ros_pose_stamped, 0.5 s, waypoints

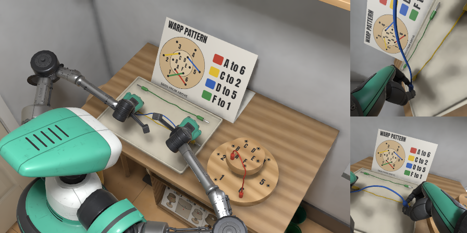R 487 -17 143, -2 41 -91, 99 11 2, 2, tips 16 35 125, 16 59 126, 7 45 62, -10 43 56, -22 41 51. L 438 219 89, -13 46 -88, -98 -21 4, 3, tips 18 -34 124, 16 -58 126, 7 -45 62, -10 -43 55, -22 -42 51. Base. Camera -52 -639 1356, 38 45 -80, 72 -69 -5
right_pose: {position: {x: 0.4873, y: -0.0170, z: 0.1434}, orientation: {x: -0.651, y: -0.729, z: -0.149, w: 0.150}}
right_gripper: {position: 0.0020}
right_thumb: {thumb_x: 0.0159, thumb_y: 0.0349, thumb_z: 0.1248}
right_index: {index_x: 0.0163, index_y: 0.0590, index_z: 0.1261}
right_middle: {middle_x: 0.0067, middle_y: 0.0447, middle_z: 0.0624}
right_ring: {ring_x: -0.0100, ring_y: 0.0432, ring_z: 0.0556}
right_little: {little_x: -0.0217, little_y: 0.0414, little_z: 0.0509}
left_pose: {position: {x: 0.4385, y: 0.2185, z: 0.0888}, orientation: {x: -0.749, y: 0.614, z: 0.204, w: 0.141}}
left_gripper: {position: 0.0028}
left_thumb: {thumb_x: 0.0179, thumb_y: -0.0337, thumb_z: 0.1244}
left_index: {index_x: 0.0157, index_y: -0.0581, index_z: 0.1259}
left_middle: {middle_x: 0.0067, middle_y: -0.0449, middle_z: 0.0621}
left_ring: {ring_x: -0.0099, ring_y: -0.0434, ring_z: 0.0554}
left_little: {little_x: -0.0221, little_y: -0.0422, little_z: 0.0507}
base: {forward: 0.0000, left: 0.0000, turn_left: 0.000}

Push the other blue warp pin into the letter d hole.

right_pose: {position: {x: 0.5058, y: -0.0490, z: 0.2047}, orientation: {x: -0.685, y: -0.682, z: -0.195, w: 0.165}}
right_gripper: {position: 0.0000}
right_thumb: {thumb_x: 0.0169, thumb_y: 0.0497, thumb_z: 0.1199}
right_index: {index_x: 0.0181, index_y: 0.0452, index_z: 0.1211}
right_middle: {middle_x: 0.0066, middle_y: 0.0448, middle_z: 0.0624}
right_ring: {ring_x: -0.0104, ring_y: 0.0427, ring_z: 0.0556}
right_little: {little_x: -0.0213, little_y: 0.0414, little_z: 0.0508}
left_pose: {position: {x: 0.4599, y: 0.1674, z: 0.1352}, orientation: {x: -0.744, y: 0.654, z: 0.122, w: 0.062}}
left_gripper: {position: 0.0000}
left_thumb: {thumb_x: 0.0168, thumb_y: -0.0477, thumb_z: 0.1204}
left_index: {index_x: 0.0178, index_y: -0.0448, index_z: 0.1208}
left_middle: {middle_x: 0.0066, middle_y: -0.0449, middle_z: 0.0620}
left_ring: {ring_x: -0.0099, ring_y: -0.0436, ring_z: 0.0550}
left_little: {little_x: -0.0217, little_y: -0.0423, little_z: 0.0509}
base: {forward: 0.0002, left: 0.0000, turn_left: 0.000}
